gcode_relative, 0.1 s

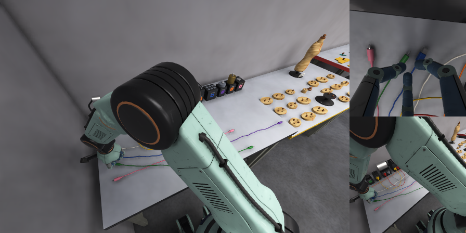R 413 347 55, 15 8 -99, 92 -39 11, 17, tips 0 -12 147, 20 11 147, -12 7 147. Base. Camera 47 181 681, 62 -24 -75, -37 -93 0

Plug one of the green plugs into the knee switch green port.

G91 G1 X0.7 Y0.3 Z0.1 A-1.1 B2.0 C-2.0 S16.9
